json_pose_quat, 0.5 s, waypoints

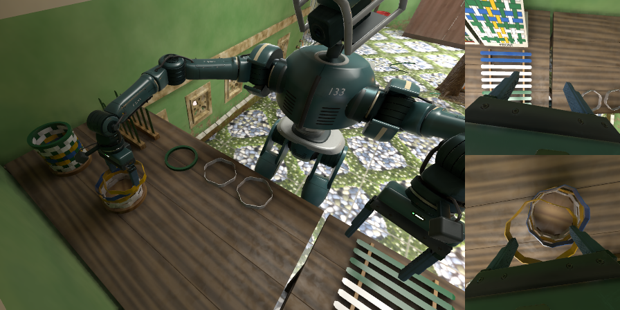R 585 -419 135, 10 1 -100, 3 -100 0, 104. L 487 269 319, 38 -9 -92, -25 -97 0, 90. Base. Camera 761 125 732, -57 -37 -74, -56 83 2
{"right": {"position": [0.585, -0.419, 0.135], "rotation": [0.002, -0.999, -0.015, -0.049], "gripper": 0.104}, "left": {"position": [0.487, 0.269, 0.319], "rotation": [0.024, 0.972, -0.122, 0.199], "gripper": 0.090}, "base": [0.000, 0.000, 0.000]}

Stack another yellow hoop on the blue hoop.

{"right": {"position": [0.604, -0.456, 0.121], "rotation": [-0.001, -0.999, -0.016, -0.051], "gripper": 0.107}, "left": {"position": [0.487, 0.268, 0.319]}}
